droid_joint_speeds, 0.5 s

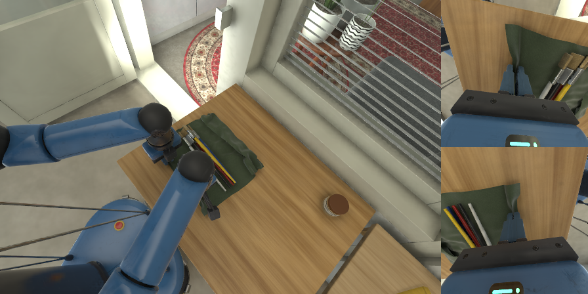R joints -25 -2 96 0 -94 -65, 392 -71 18, 0 0 -100, -100 0 0, 2. L joints -24 -3 97 0 -94 -66, 389 77 17, -1 0 -100, 100 0 -1, 10. Torso joints 736. Base. Camera 293 -200 679, 35 27 -90, 76 -65 9

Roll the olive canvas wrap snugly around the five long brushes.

[0.00, 0.00, 0.00, 0.00, 0.00, 0.00, 1.00, 0.00, 0.00, 0.00, 0.00, 0.00, 0.00, 1.00, 0.000, 0.000, 0.000, 0.000]
